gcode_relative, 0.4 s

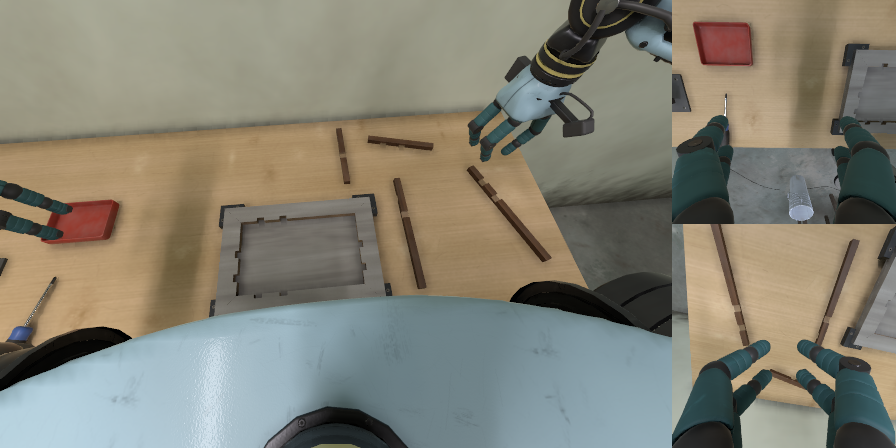R 395 -315 207, 0 1 -100, -23 97 1, 27, tips 19 -22 131, 19 22 131, -19 22 131, -19 -22 131. L 286 417 259, 0 0 -100, 0 -100 0, 112, tips 19 66 131, 19 -66 131, -19 -66 131, -19 66 131. Base. Head -6 66. Camera 111 -6 557, 40 -4 -91, -10 -100 0

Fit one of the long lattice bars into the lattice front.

T1 G91 G1 X-19.3 Y-59.9 Z-45.2 A0.2 B-0.1 C2.3 S27.2
T2 G91 G1 X0.0 Y-0.4 Z0.1
